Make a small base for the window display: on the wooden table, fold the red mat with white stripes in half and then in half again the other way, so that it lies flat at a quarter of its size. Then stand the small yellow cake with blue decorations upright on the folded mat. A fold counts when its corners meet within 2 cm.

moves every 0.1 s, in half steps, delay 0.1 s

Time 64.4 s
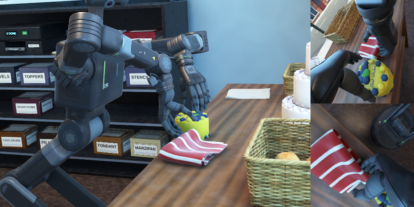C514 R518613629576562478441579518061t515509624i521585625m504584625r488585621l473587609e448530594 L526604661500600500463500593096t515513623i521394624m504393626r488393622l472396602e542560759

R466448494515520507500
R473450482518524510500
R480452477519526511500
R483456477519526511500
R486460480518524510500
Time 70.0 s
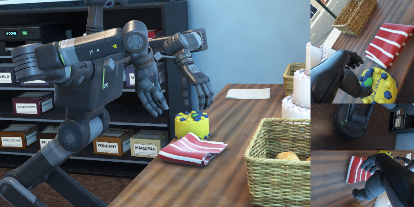C514 R497585579552583478469542585060t515509624i521584625m504584625r488585621l473587609e409549583 L529602652498600501437498578068t515494624i521412625m504411625r488411622l473413610e539557747

R486490477 L513490469502464501500
R494494495500502500500 L513490469502464501500
R500496503 L513492469502464501500
L511498469502466501500
L511504469502466501500
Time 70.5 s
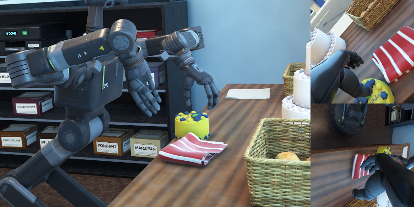C514 R493584572552582477477540589060t515509624i521584625m504584625r488585621l473587609e406552583 L532600644495600502417495556068t515494624i521412625m504411625r488411622l473413610e534554733

L511512469502466501500
L511528472502466501500
L511544475500468500500
L509556481500474500500
L506560487498480499500
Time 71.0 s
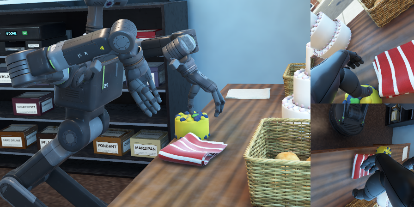C514 R493584572552582476477540588060t515509624i521584625m504584625r488585621l473587609e407551583 L535606635493600502403492524068t515494624i521412625m504411625r488411622l473413610e527556720

L504554493498486499500
L502542494498490499500
L500522497
L499506502500498500500
hold
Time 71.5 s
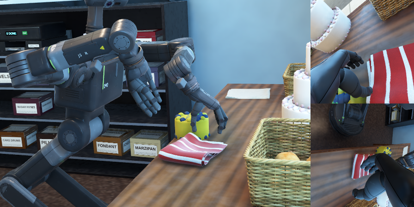C514 R493584572552582476477540588060t515509624i521584625m504584625r488585621l473587609e407551583 L537619632493600501401493512068t515494624i521412625m504411625r488411622l473413610e524563715

hold
hold
hold
L498512499e495524493
L498528499e495542493
L498532499e495536493
